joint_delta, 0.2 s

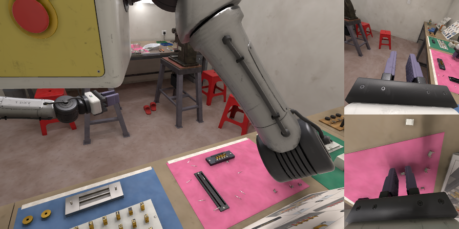R joints -29 32 37 75 44 -72 31, 126 -667 30, 0 0 -100, -95 -30 0, 18. L joints 28 32 -85 107 -83 -25 116, 371 -43 221, 56 -83 0, -83 -56 0, 24. Torso joints 546. Base. Camera -339 -189 554, 86 -11 -51, -10 -99 3

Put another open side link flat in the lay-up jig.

R503499498494499504498500 B500500500
